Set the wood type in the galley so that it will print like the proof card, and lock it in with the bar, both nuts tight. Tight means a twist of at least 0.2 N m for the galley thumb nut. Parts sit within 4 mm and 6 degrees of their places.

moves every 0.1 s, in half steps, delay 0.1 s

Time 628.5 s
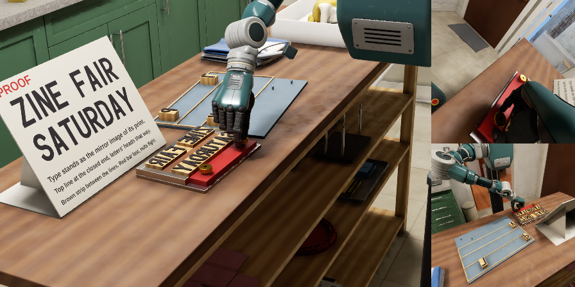C524 R506656601500600500475500403017t514524624i515570625m507543573r490541565l478540558e556567678

R501498496500460500500t501501501i500498500m500501502r500499502
R501500496500470500500t501502500i500496499m500501501r500499501
R501500496500482500500t501508498i501491498m500500498r500500498l501500499
R501500496500492500500t500504500i500496500m499500500r501500500l501499500
R501500496500496500500t500498501m500500501r500500501
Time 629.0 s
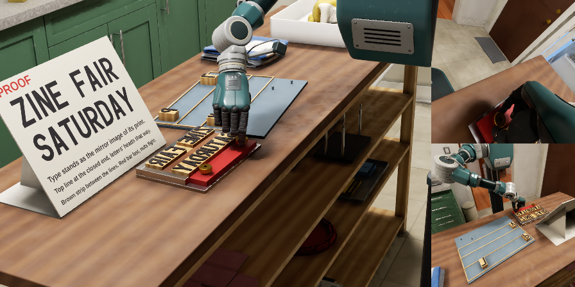C524 R506656601500600499498499400012t515527624i516565625m506543573r490540565l479539559e554571677

Rt500503500i500499500m500500501r500500501
R500500498t501511497i501491497m500500498r500500498l500501498
Rt501519494i502485494m500500497r500500497l500500497
Ri502485495m500500497r500500497l501500497
Rt501519495i502484495m500500497r500500497l501500498
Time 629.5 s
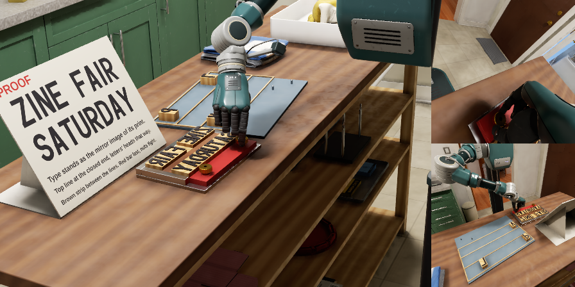C524 R505656601500600499498499400010t515529624i516563624m506543571r490540563l479539557e554571676

Rt502518495m500500497r500500497l501501498
Rm500500497r500500497l500500498
Rm500500497r500500497l500500498
hold
Ri503483494m500500497r500501497l500501498
R500498498
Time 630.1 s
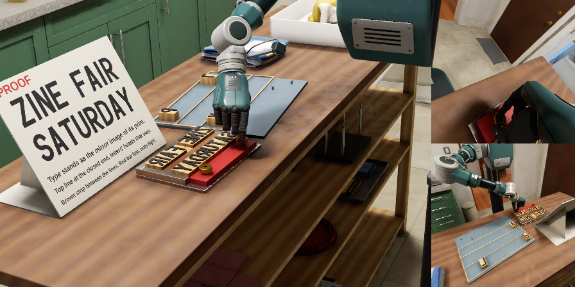C524 R506656601500600499498499400010t515529624i515563624m507544566r490540559l479539553e554571676

hold
Rm500501498r499501499l500501499
hold
hold
R501498496500514500500r500502499l500501500
R501498496500530500500
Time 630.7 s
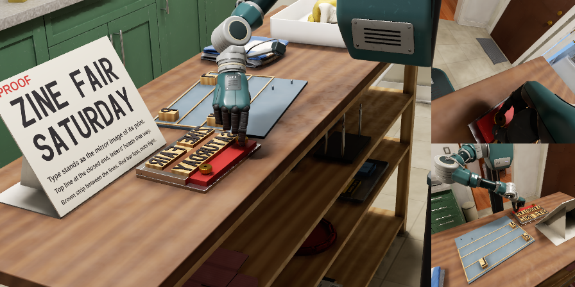C524 R505656601500600499495499400010t515529624i516563625m507545563r490542556l478541551e554571677

R501498496502538500500e509478506
R501498496502538500500
R500498498500538500500
R500496498500534500500
R501496496500522500500
